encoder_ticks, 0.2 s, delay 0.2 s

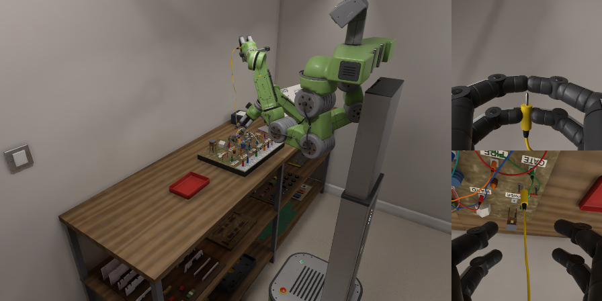R joints -27 -23 69 82 30 -115 -40, 529 -14 253, 56 11 -82, -20 98 0, 60, tips 18 -38 146, 18 38 146, -18 38 147, -18 -38 146. L joints -15 -12 90 76 56 -74 16, 552 -56 658, 70 -71 9, -6 -18 -98, 0, tips 18 6 130, 18 -5 130, -18 -11 128, -18 12 129. Torso joints 819. Base. Camera -293 1296 921, 51 -72 -47, -82 -58 0
1743,1785,2836,2981,2385,736,1594,60,18,-38,146,18,38,146,-18,38,147,-18,-38,146,1881,1908,3073,2912,2680,1208,2228,0,18,6,130,18,-5,130,-18,-11,128,-18,12,129,819,0,0,2048

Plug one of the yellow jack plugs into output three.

1743,1786,2836,2981,2385,736,1594,60,18,-38,147,18,38,146,-18,38,147,-18,-38,146,1882,1908,3073,2912,2680,1208,2228,0,18,-1,125,18,6,123,-18,-4,125,-18,3,124,819,0,0,2048
